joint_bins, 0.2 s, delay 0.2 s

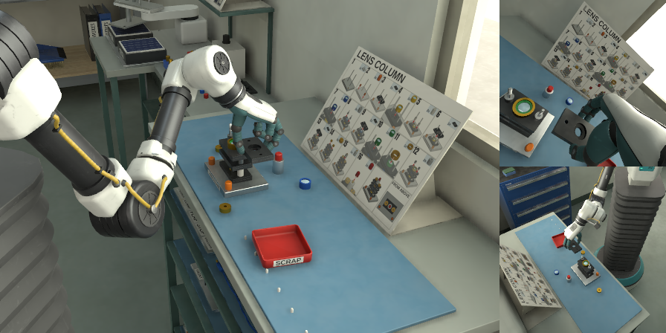R joints 18 17 104 -11 -97 44, 478 -394 1023, 0 0 -100, 64 -77 0, 45, tips 15 16 124, 23 76 126, 7 76 125, -10 42 56, -22 41 51. Torso joints 459. Base. Camera -526 -709 1593, 82 27 -51, 31 -95 1

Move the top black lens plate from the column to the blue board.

115 128 117 127 150 135 80 128 128 128 128 128 128 128 128 128 128 128 128 128 128 128 128 128 128 128
